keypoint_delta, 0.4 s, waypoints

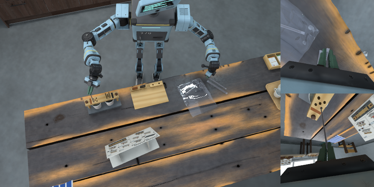R -388 1637 720, -31 72 -62, 90 1 -44, 5. L 637 1934 1021, 0 100 0, 63 0 78, 9. Base. Camera 2741, 0 92 40, 100 0 0

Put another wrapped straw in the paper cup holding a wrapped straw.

R501559499504501498495501503 L500500500497500496503500503
